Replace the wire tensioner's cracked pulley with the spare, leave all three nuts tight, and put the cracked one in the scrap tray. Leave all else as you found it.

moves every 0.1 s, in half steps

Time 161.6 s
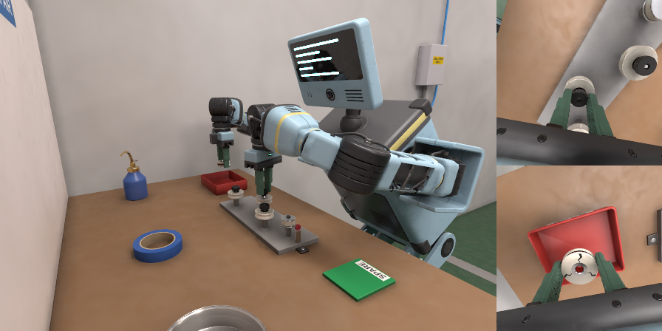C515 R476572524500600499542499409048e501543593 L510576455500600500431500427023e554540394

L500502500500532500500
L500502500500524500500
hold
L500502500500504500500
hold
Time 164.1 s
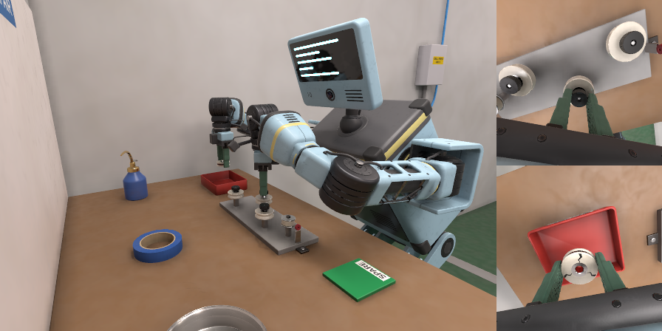C515 R476573524501600499542499409048e501543593 L510576455500600500513500599023e551551397

L500502500500570500500
L500502500500570500500
L500502500500554500500
L500502500500526500500
hold
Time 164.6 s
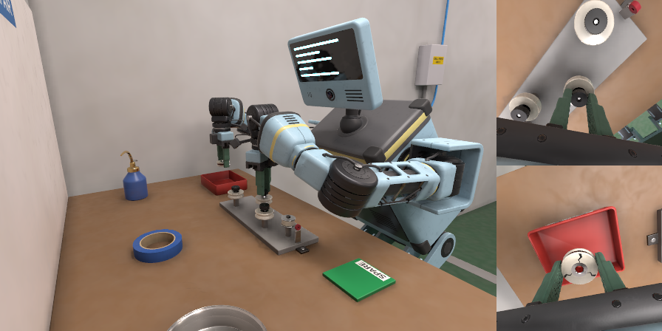C515 R476572524500600499542499409048e501543593 L510576455500600500555500584023e550552397

hold
L500500500500500500515
L500500500500500500514
hold
hold
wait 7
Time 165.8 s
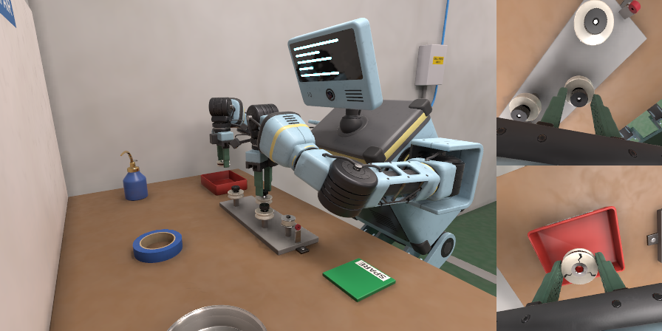C515 R476572524501600499542499409048e501543593 L510576455500600500555500583037e550552397

L500500500500486500500
L500500500500462500500
L500500500500444500500
L500500500500440500500
L502500499500440500500
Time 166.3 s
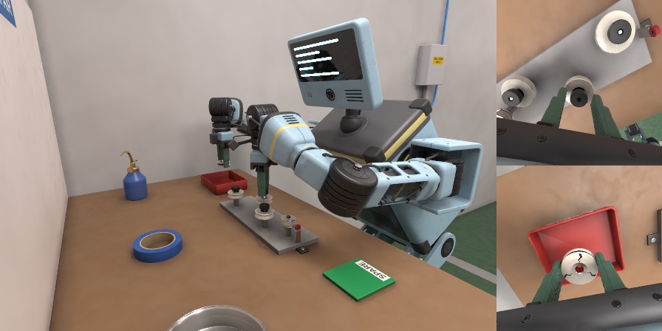C515 R476573524501600499542499409048e501543593 L510576455500600500527500596037e550552397

L502500499500440500500
L500500500500440500500
L500500500500438500500
L500500500500440500500
L500500500500440500500
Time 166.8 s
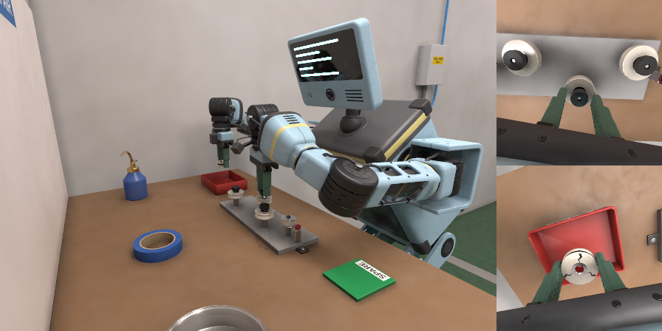C515 R476573524501600499542499409048e501543593 L510576455500600500470500595037e551552397

L501500502500440500500
L501500502500440500500
L498500501500440500500
L498500501500438500500
L500500500498440501500
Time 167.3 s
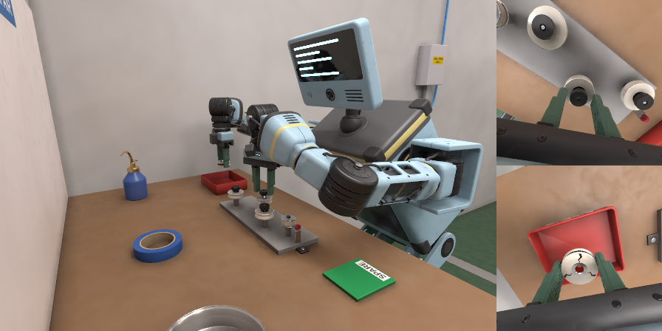C515 R476573524501600499542499409048e501543593 L510576455500600500422500563037e551552397

L502500499498440501500
L499500498500440500500
L499500498502440499500
L500500500500440500500
L502500499500440500500
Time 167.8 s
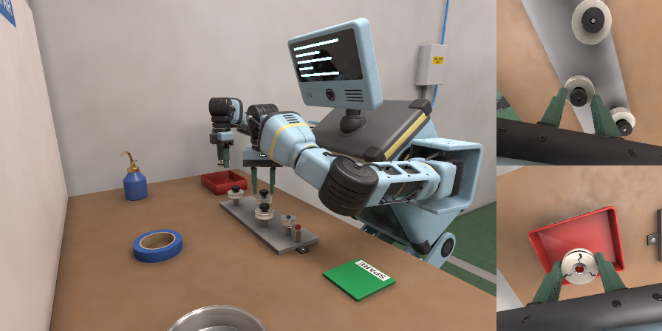C515 R476573524501600499542499409048e501543593 L510576455500600500400500504037e551551397

L502500499500440500500
L500500500500440500500
L501500502500440500500
L501500502500438500500
L500500500500440500500
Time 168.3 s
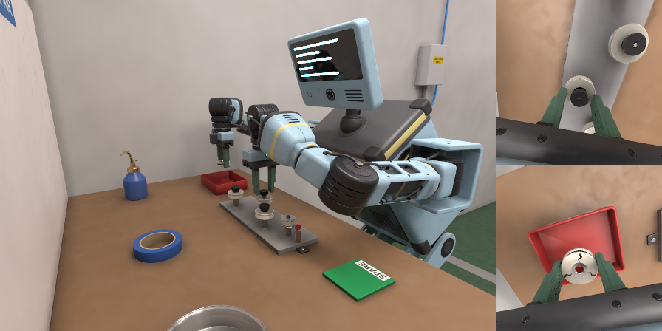C515 R476573524501600499542499409048e501543593 L510576455500600500411500454037e551551397

L500500500500440500500
L500500500500440500500
L500500500500454500500
L500500500500478500500
hold
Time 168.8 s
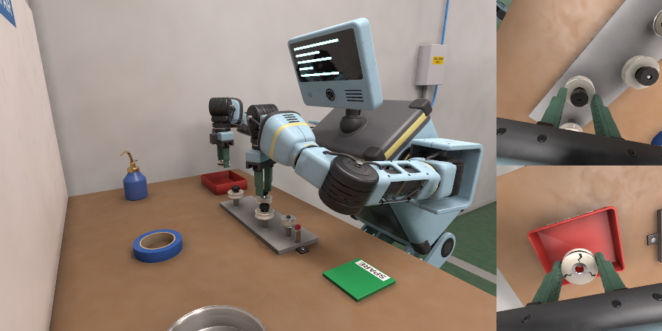C515 R476573524501600499542499409048e501543593 L510576455500600499445500417037e551551397

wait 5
L500500500500500500496
hold
L500500500500500500496
hold
hold
L500500500500500500496
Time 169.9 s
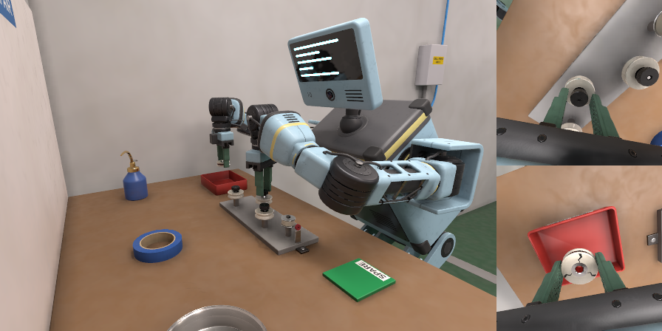C515 R476573524501600499542499409048e501543593 L510576455500600499445500417033e551551397

L500500500500500500496
L500500500500500500496
L500500500500500500496
L500500500500500500496
L500500500500500500496
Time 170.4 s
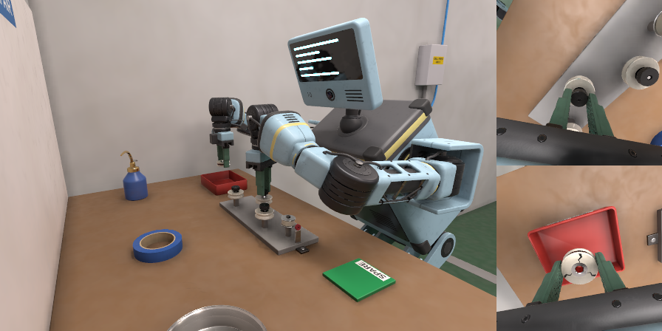C515 R476573524501600499542499409048e501543593 L510576455500600499445500417024e551551397

L500500500500500500496
hold
L500500500500500500496
L500500500500500500505
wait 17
L500500500500518500500
L500500500500550500500
L500500500500572500500
L500500500500578500500
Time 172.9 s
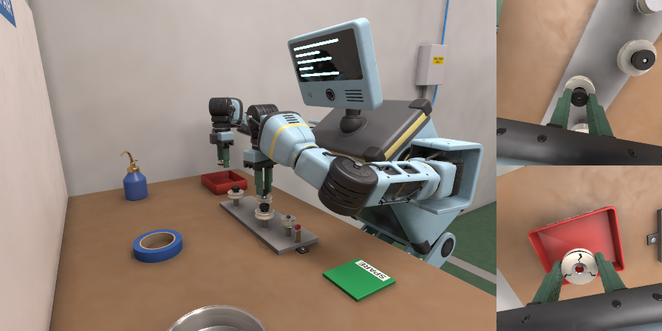C515 R476573524501600499542499409048e501543593 L510576455500600499421500439023e550552397

L500500500500576500500
L500500500500576500500
L500500500500578500500
L500500500500580500500
L500500500500578500500
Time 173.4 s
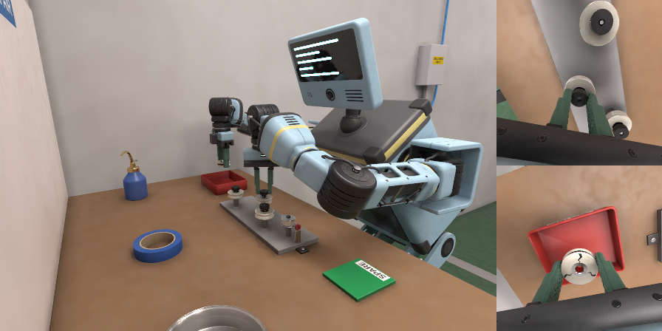C515 R476573524501600499542499409048e501543593 L510576455500600500400500509023e550554397

L500500500500578500500
L500500500500578500500
L500500500500578500500
L500500500500578500500
L500500500500578500500
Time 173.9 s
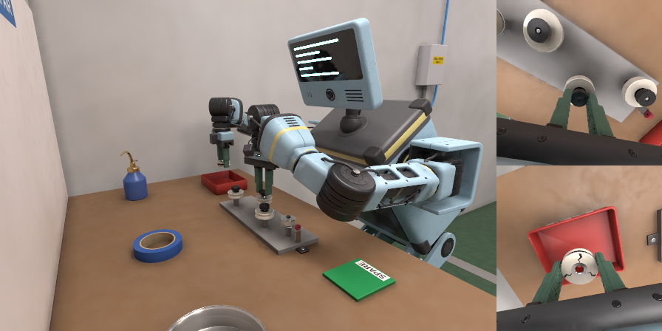C515 R476572524500600499542499409048e501543593 L510576455499600500432500574023e550555398

L500500500500578500500
L502500499499578498500
L502500499499578498500
L500500500500578500500
L500500500500578500500
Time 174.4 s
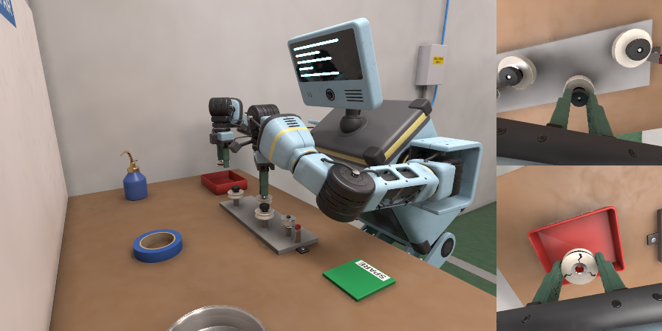C515 R476573524501600499542499409048e501543593 L510576455500600500501500600023e550556398

L500500500500578500500
L500500500500578500500
L502500499500560500500
L500500500500528500500
hold
